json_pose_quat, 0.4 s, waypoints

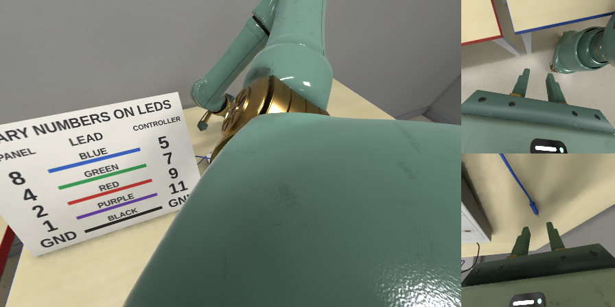R 189 -606 59, -31 -53 -79, 86 -51 0, 34. L 390 263 184, 3 -38 -93, -100 -8 0, 34. Base. Head -82 50. Camera 133 -76 493, 9 -64 -77, -99 -14 0
{"right": {"position": [0.189, -0.606, 0.059], "rotation": [0.163, 0.820, 0.469, -0.284], "gripper": 0.034}, "left": {"position": [0.390, 0.263, 0.184], "rotation": [0.130, 0.723, -0.664, 0.141], "gripper": 0.034}, "base": [0.000, 0.000, 0.000], "head": [-1.432, 0.874]}

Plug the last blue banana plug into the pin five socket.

{"right": {"position": [0.190, -0.602, 0.015], "rotation": [0.203, 0.783, 0.490, -0.323]}}
